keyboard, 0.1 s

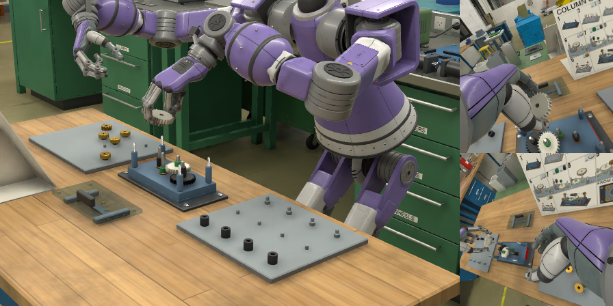R -285 438 1816, 80 44 -41, -60 48 -64, 41, tips 15 19 125, 24 75 125, 6 75 126, -10 40 66. L -141 489 1566, -25 96 10, 69 10 72, 49, tips 15 -14 124, 23 -78 125, 7 -78 125, -10 -43 56. Base. Camera 662, 0 34 94, 100 -1 0

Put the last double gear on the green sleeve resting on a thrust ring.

R> a4 f5 w11 i2 j3 L> f12 k1 q2 l3 x15
